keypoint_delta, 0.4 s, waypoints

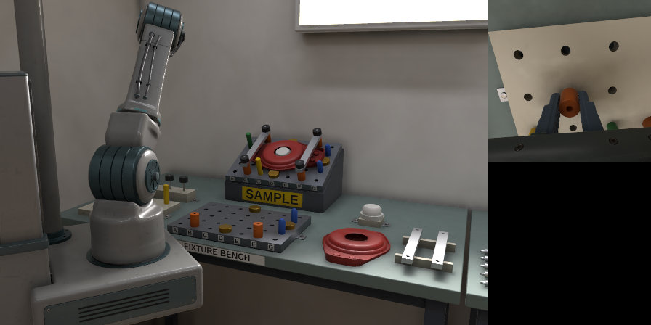R -315 412 1375, 0 100 0, -90 0 43, 23. Base. Camera 455, 0 22 98, 100 0 0

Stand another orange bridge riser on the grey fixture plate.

R510461500480499509521499489 B500500500
